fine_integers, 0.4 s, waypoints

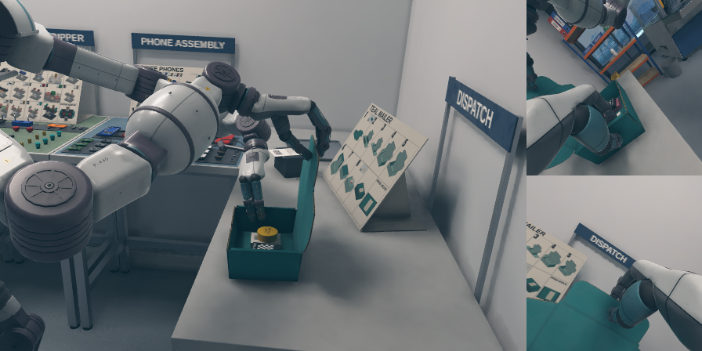R 857 8 1123, 51 0 -86, 86 0 51, 9, tips 22 43 153, 30 74 154, 6 71 155. L 731 120 906, 18 -26 -95, 0 96 -26, 10, tips 21 -41 153, 30 -73 154, 5 -70 155. Base. Camera 762 -1023 1447, -1 93 -36, 100 3 4
85655,789,112304,19187,19280,5264,889,2180,4326,15338,2999,7402,15445,566,7108,15460,73072,12020,90609,-287,29373,-3927,1034,2137,-4080,15300,2991,-7278,15443,549,-7032,15496,0,0,0

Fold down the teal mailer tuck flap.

85663,800,112290,19188,19281,5262,298,2166,4578,15274,2998,6777,15448,560,6860,15450,73081,12066,90574,-294,29376,-3923,492,2187,-4544,15215,2993,-6575,15364,596,-6974,15380,0,-9,2
